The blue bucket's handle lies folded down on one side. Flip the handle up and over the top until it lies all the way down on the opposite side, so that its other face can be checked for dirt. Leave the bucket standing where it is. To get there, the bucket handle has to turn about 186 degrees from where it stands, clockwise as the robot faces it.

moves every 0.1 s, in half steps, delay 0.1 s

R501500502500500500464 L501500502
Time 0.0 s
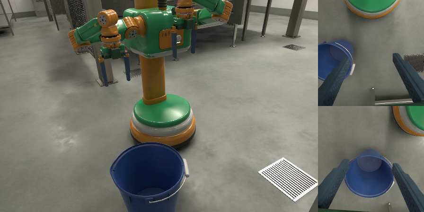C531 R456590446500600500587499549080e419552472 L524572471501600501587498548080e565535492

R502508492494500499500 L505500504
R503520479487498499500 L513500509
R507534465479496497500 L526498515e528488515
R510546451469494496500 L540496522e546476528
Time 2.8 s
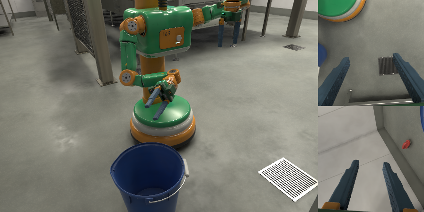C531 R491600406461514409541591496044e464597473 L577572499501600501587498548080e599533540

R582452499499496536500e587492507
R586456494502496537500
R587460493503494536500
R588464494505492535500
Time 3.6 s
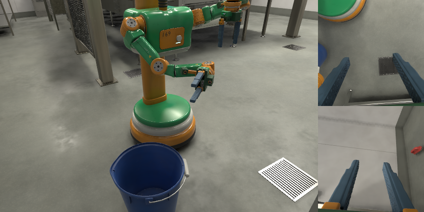C531 R526583405461497408494600500044e498585473 L577572499501600501587498548080e599533540

hold
hold
hold
hold
hold
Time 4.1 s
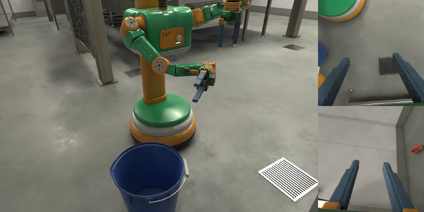C531 R526583404463498407494600500044e500584474 L577572499501600501587498548080e599533540

R496500500
hold
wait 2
R497504499 L498502501
R498510501e500508500 L498510501e500510500
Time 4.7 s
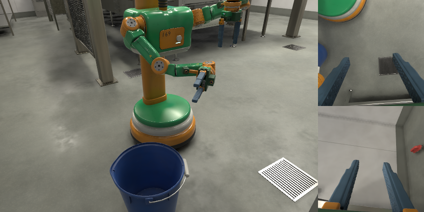C531 R526583404463498407494600500044e499585473 L577572499501600501587498548080e599533540

R498520501e502520499 L498520501e500520500
R498530501e502530499 L498530501e500532500
R497538499e500536500 L498538501e500538500
R497546499e501540502 L498546501e501544502
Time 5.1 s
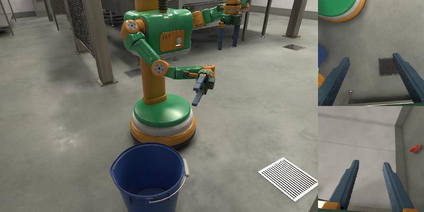C531 R526587404463498407494600500044e499589473 L577577499501600501587498548080e599537541

R498548501e501540502 L497548499e501544502
R498544501e503540501 L497544499e500542500
R498542501e503540501 L500542500e500542500
R498540501e502540499 L500538500e500542500
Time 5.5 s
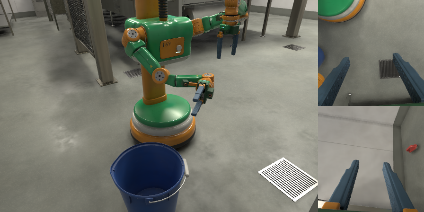C531 R526598404463498407494600500044e499598474 L577587499501600501587498548080e599546541

R498538501e502540499 L498538501e500542500
R500540500e502540499 L498540501e500542500
R500544500e503542501 L498542501e500544500
R498544501e500544500 L498544501e500544500
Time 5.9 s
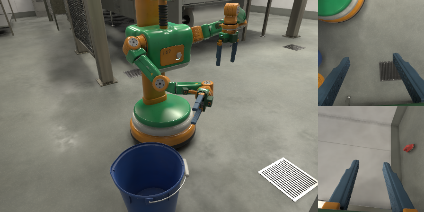C531 R526607404463498407494600500044e499606474 L577596499501600501587498548080e599555541

R498544501e500544500 L498544501e500544500
R497542499e500542500 L498542501e500544500
R497538499e500540500 L498540501e501542497
R498540501e500538500 L499540498e500540500
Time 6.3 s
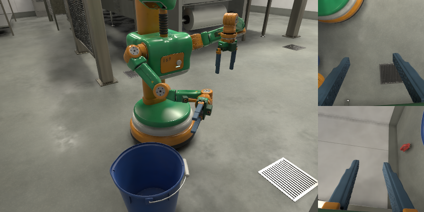C531 R526616404463498407494600500044e499616474 L577606500501600501587498548080e599565541

R498538501e502538499 L499536498e499538498
R498536501e502540499 L498536501e500540500
R498538501e500540500 L498540501e500542500
R500542500e501540502 L498542501e500542500
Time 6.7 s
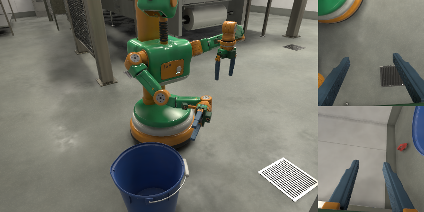C531 R526625404463498407494600500044e499625474 L577614499501600501587498548080e599574541

R500542500e501540502 L498540501e500542500
R498540501e500540500 L500538500e500540500
R498538501e500540500 L500538500e500540500
R498534501e499540498 L498534501e499538498
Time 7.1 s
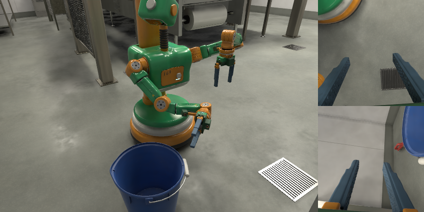C531 R526634404463498407494600500044e499633474 L577623499501600501587498548080e599582541

R500524500e500538496 L498524501e498534497
R499514498e501522497 L497514499
hold
L500502500
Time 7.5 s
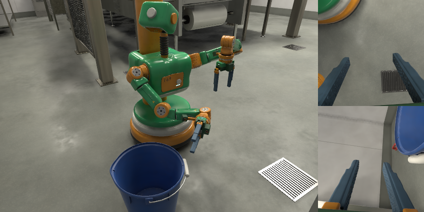C531 R526639404463498407494600500044e499641473 L577628499501600501587499548080e599589540

hold
hold
hold
R498506501e500506500 L498506501e500506500
R498518501e500520500 L498518501e500520500
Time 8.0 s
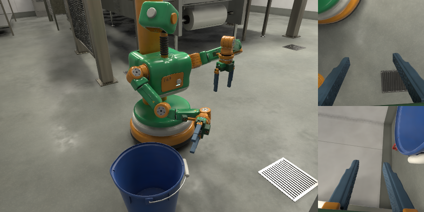C531 R526639404463498407494600500044e499641473 L577629499501600501587498548080e599589541

R498534501e500534500 L500532500e500534500
R500546500e501540502 L500546500e500544500
R500552500e502542503 L498552501e501548502
R498550501e501542502 L498550501e501546502
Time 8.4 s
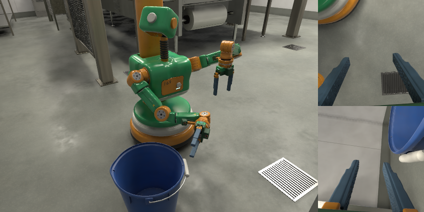C531 R526646404463498407494600500044e499647473 L577636499501600501587498548080e599596541

R498542501e500540500 L500542500e500542500
R500540500e500540500 L500538500e500540500
R500540500e500542500 L498538501e499540498
R498540501e500542500 L497540499e499542498
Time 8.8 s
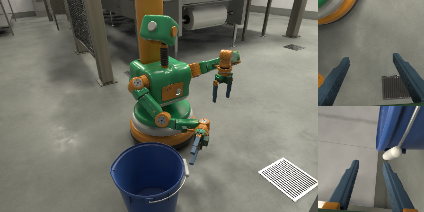C531 R526656404463498407494600500044e499656474 L577645499501600501587498548080e599605541

R497538499e500540500 L497538499e499540498
R500528500e499538498 L500528500e499536498
R500514500e501524497 L500514500e499522498
hold
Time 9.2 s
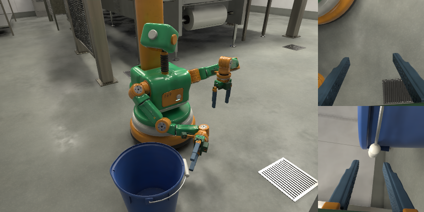C531 R526664404463498407494600500044e499665474 L577653499501600501587498549080e599613541

hold
R498500501
hold
R500500500500500500490
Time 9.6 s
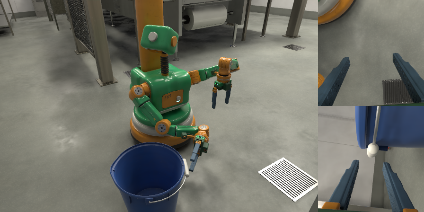C531 R526664404463498407494600500044e499666473 L577654499501600501587498548080e599614540

R496502493
R492502486
R489500479
R486498473501500502500
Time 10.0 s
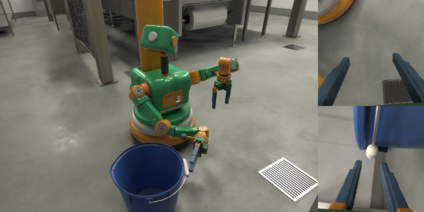C531 R525664402463498407494600500034e499666473 L577654499501600501587498548080e599614540

R485498469
R487498468
R488498470
R488500472
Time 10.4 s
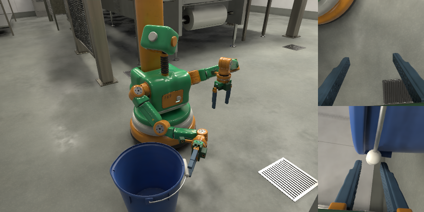C531 R522664395463498407493600501034e497665470 L577654499501600501587498548080e599614540

R488500477
R490498480
R492500486
R495500492
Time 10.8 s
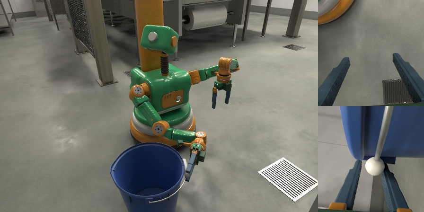C531 R520664390463498407493600501034e496664467 L577654499501600501587498548080e599614540

R497500495
R499500498
hold
hold
hold
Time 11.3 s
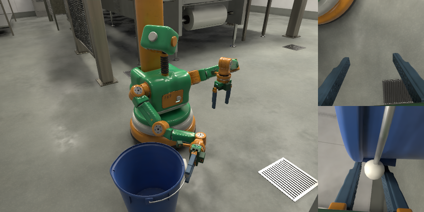C531 R519664389463498407493600501034e496663467 L577654499501600501587498548080e599614541

hold
hold
R501498502
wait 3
R500500500500500500496
hold
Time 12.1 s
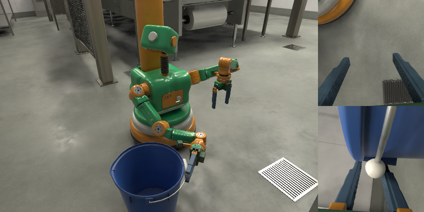C531 R520664389463498407493600501034e496663467 L577654499501600501587498548080e599614540

R498500501500500500496
hold
R500500500500500500496
hold
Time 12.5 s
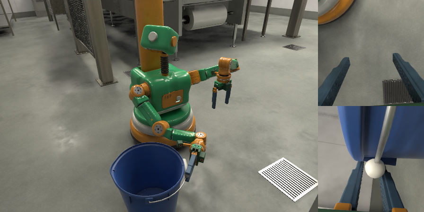C531 R520664389463498407493600501026e496663467 L577654499501600501587498548080e599614540

R498498501500500500496
hold
R497500499500500500496
hold
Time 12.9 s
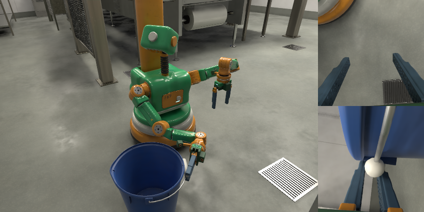C531 R520664389463498407492600501019e496663467 L577654499501600501587498548080e599614541

hold
hold
R500494500500500496500
R500490500499500491500
R498482501500500486500
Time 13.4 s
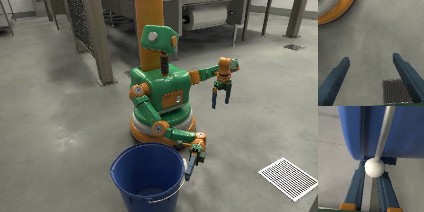C531 R520663389463499407493600501018e496663467 L577654499501600501587498548080e599614541

R498476501501500483500
R497470499501500478500
R494466499499500475500
R493464500500500474500
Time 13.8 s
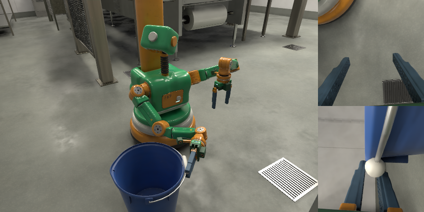C531 R520659389463505407507600503018e496662466 L577654499501600501587498548080e599614540

R493466500500502474500
R491466501500502474500
R491466501497500473500
R488468500499500472500
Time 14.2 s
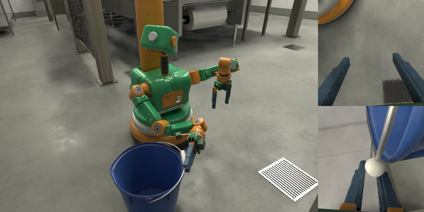C531 R518651389465514408527596504018e496661464 L577654499501600501587498548080e599614540

R487470501499502472500
R484472501500502474500
R481472500500500474500
R480470498499500472500
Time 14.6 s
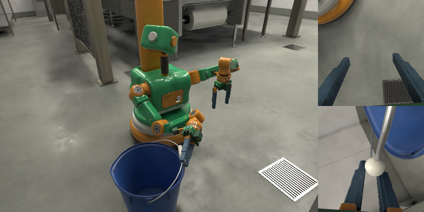C531 R516645389468521408546589505018e496659463 L577654499501600501587498548080e599614541

R478468499499502472500
R477470498500502474500
R477474498499502475500
R480480498498502478500
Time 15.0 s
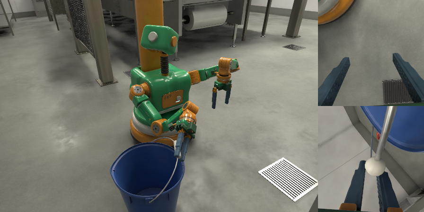C531 R511638389474529408564577506018e496657461 L577654499501600501587498548080e599614540

R484484501500502481500
R486488500500502486500
R490492499499500491500
R493496500500500496500
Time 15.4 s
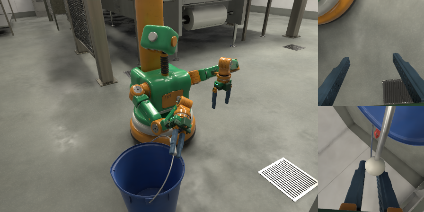C531 R508635388478533408574567506018e496656460 L577654499501600501587498548080e599614540

hold
hold
hold
R496496500500500496500
R493494500499500491500
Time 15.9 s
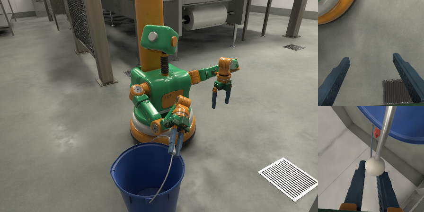C531 R507634388478533408576565506018e495656460 L577654499501600501587498549080e599614541

R487490499500500488500
R481488500499502484500
R477484500501502478500
R472484501500500474500
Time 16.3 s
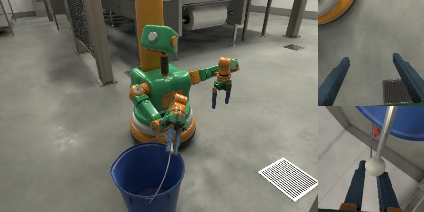C531 R505632388482535408581558506018e495655459 L577654499501600501587498548080e599614540

R468484501500500474500
R465486501502502473500
R464488499502502473500
R466492498500502474500
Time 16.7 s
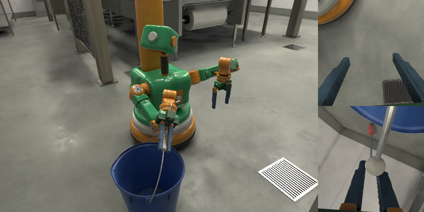C531 R499629388490540409591540507018e494653457 L577654499501600501587498548080e599614541

R466494498500502474500
R464494499502502473500
R464496499502502473500
R463500497502502473500
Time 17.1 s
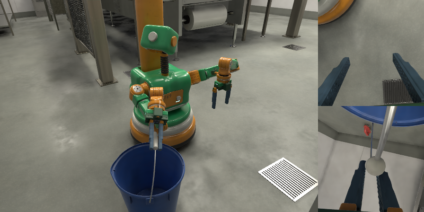C531 R491627388499542409598520508018e493651455 L577654499501600501587499548080e599614540

R463502497502502473500
R463504497502504473500
R463506497503502475500
R466508498503502475500
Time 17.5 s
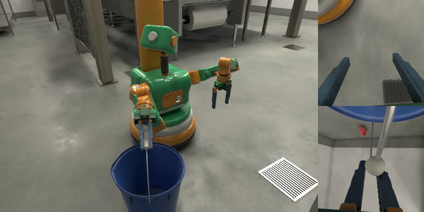C531 R484626387507542410600499507018e491649454 L577654499501600501587499548080e599614540

R467510497502502473500
R467512497502502473500
R467512497502502473500
R470512497502502473500
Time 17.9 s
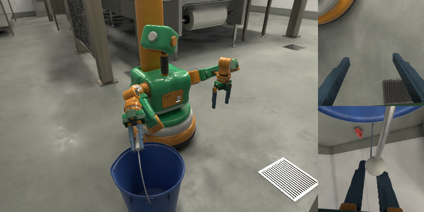C531 R476627387516541410597478507018e489647452 L577654499501600501587499548080e599614540

R467514497502502473500
R467516497503502475500
R467518497503502475500
R469518496504502472500
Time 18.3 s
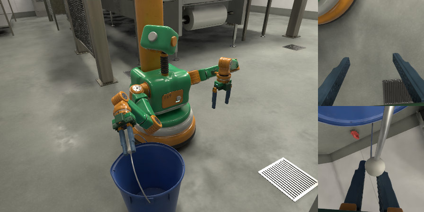C531 R470629386524537410591459507018e486646450 L577654499501600501587498548080e599614540

R472520496504500472500
R473522498502500473500
R474524500503502475500
R475526501503502475500
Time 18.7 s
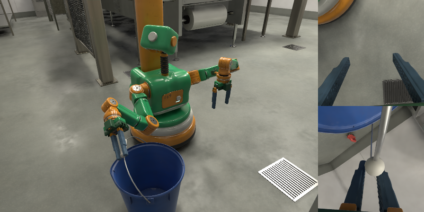C531 R463633386532532411580440507018e483645449 L577654499501600501587498548080e599614540

R477526500505500474500
R477526500505500474500
R477528500502502473500
R479528501502502473500
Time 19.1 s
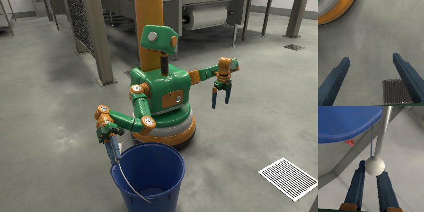C531 R458638386538527411566425505018e479645448 L577654499501600501587498548080e599614540

R481530500503500475500
R483530499503500475500
R488528500504500476500
R491524501503500482500
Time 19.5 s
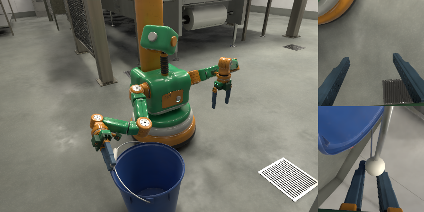C531 R453644386542519411549413505018e476646447 L577654499501600501587498548080e599614541

R494518499503500486500
R497514499504500491500
R500508500501500494500
hold
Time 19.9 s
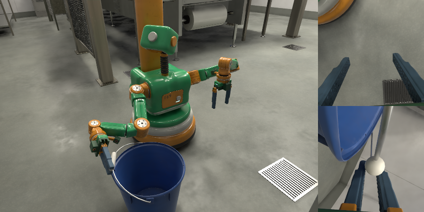C531 R451648385544515412539408503018e474647447 L577654499501600501587498548080e599614540

hold
hold
R500502500
R500504500501500497500
R498506501501500494500
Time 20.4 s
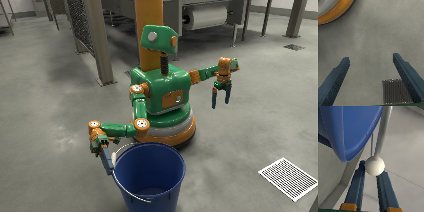C531 R451649385544515412538407503018e474647447 L577654499501600501587498548080e599614540

R497508502500500493500
R497512502502500492500
R497514499501500490500
R497514499501500490500
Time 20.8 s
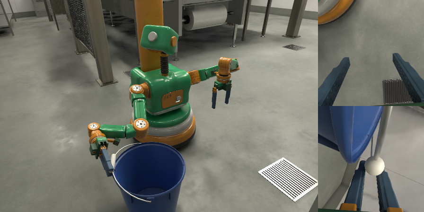C531 R451651386545513412532405503018e473648447 L577654499501600501587498548080e599614540

R497514499501500490500
R497512499503500489500
R497512499503500489500
R498510501501500490500
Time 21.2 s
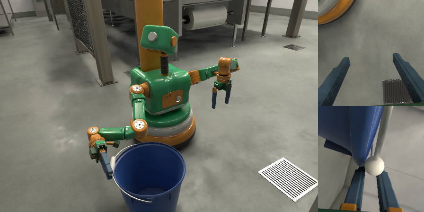C531 R450654385546510412524403502018e472649448 L577654499501600501587498548080e599614540

R498510501500500493500
R498506501501500494500
R499504503
R501500502501500497500
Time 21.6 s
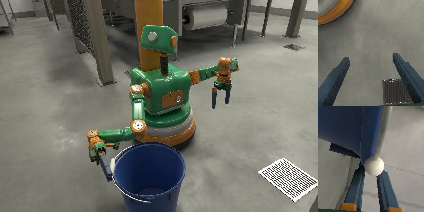C531 R449656385547507412518402502018e471650448 L577654499501600501587498548080e599614540

hold
R500498500500500500500
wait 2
R500500500499500498500
R500502500500500496500
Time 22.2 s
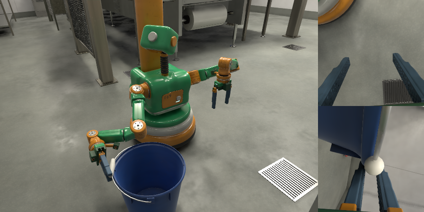C531 R449656385547507412517402501018e471650448 L577654499501600501587498548080e599614540

R500506500501500494500
R498508501500500493500
R498510501501500490500
R498512501501500490500
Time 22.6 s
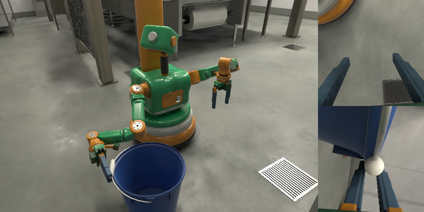C531 R449658385547505412513401502018e470650448 L577654499501600501587498548080e599614540

R499512503501500487500
R499512503501500487500
R501514502501500490500
R500514500501500490500
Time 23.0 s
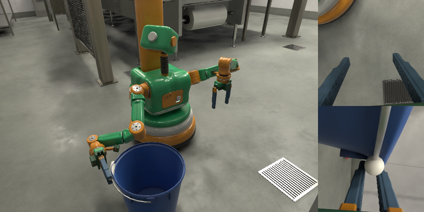C531 R449660385547501412504400501018e470651448 L577654499501600501587498548080e599614540

R500512500501500490500
R498510501502500492500
R500506500501500494500
R500504500501500497500
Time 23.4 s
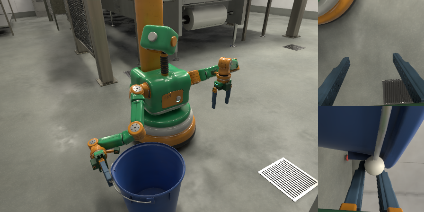C531 R449663385547498412497400501018e469653449 L577654499501600501587498548080e599614540

hold
R500500500500500500506
hold
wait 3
R500498500500500500516
